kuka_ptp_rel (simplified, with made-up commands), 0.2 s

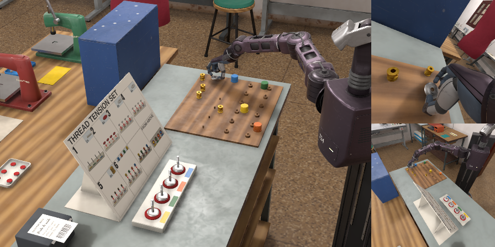R joints 88 107 -107 62 100 -35 18, 250 -730 27, 18 10 -98, 49 -87 0, 19, tips 14 17 91, 14 60 92, 6 37 58, -8 34 52, -18 33 47. Torso joints 605. Base. Camera 834 1130 1127, -19 -80 -57, -97 25 -2

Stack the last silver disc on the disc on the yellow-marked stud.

PTP_REL {A1 -0.96, A2 0.74, A3 4.19, A4 0.78, A5 -1.99, A6 -2.93, A7 0.72}
GRIP(4.5)
SET_ring({ring_x 0.0, ring_y 0.1, ring_z -1.0})
SET_little({little_x 0.9, little_y 0.0, little_z -1.1})
